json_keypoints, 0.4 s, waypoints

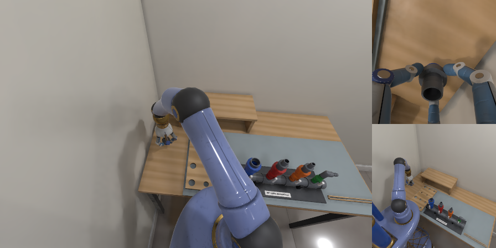R 486 316 74, 0 -1 -100, 10 99 -1, 38, tips 0 -27 146, 21 13 146, -26 15 147. Base. Camera 15 158 842, 61 6 -79, 10 -100 0
{"arm": {"points": [485.9, 317.4, 194.2, 482.6, 287.2, 74.5, 488.5, 345.2, 73.9], "thumb": [0.0, -27.1, 145.6], "index": [20.9, 13.0, 145.6], "middle": [-25.8, 14.7, 146.6]}, "base": [0.0, 0.0, 0.000]}

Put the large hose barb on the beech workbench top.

{"arm": {"points": [504.8, 368.2, 150.3, 504.2, 346.7, 30.3, 506.3, 390.0, 30.4], "thumb": [0.0, -0.8, 131.8], "index": [-10.0, -2.9, 126.7], "middle": [9.6, -7.5, 123.5]}, "base": [0.1, 0.1, 0.000]}
